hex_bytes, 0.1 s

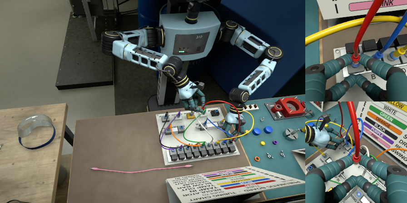R 218 654 425, 57 70 -42, -59 0 -81, 5, tips 19 -10 129, 19 11 130, -19 5 130, -19 -4 130. L 425 850 378, -4 76 -65, -100 -2 5, 5, tips 18 10 130, 19 -11 130, -19 -5 130, -19 4 130. Base. Camera 1786, 2 82 57, 100 -3 0

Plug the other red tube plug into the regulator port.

800800800800800800FFF8008008008008008008008008008008008007FC800807800800800FFF800800800800800800800800800800800800800800800
